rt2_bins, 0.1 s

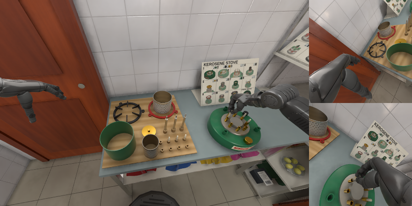R 511 -358 166, 1 0 -100, 99 14 1, 0, tips 15 39 125, 24 51 126, 6 52 126, -10 41 60, -21 40 54. L 332 416 313, 1 0 -100, -97 26 -1, 96, tips 15 12 123, 21 -106 124, 4 -106 125, -13 -107 122, -28 -104 102. Base. Head 5 45. Camera 72 7 631, 70 6 -71, 9 -100 0

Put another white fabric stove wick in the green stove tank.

0 127 128 127 130 125 128 255 128 128 128 128 128 128 128 128 128 128 128 128 128 128 128 128 128 128 128 128 128 0 128 128 128 128 128 128 128 128 128 128 128 128 128 128 128 128 128 128 128 128
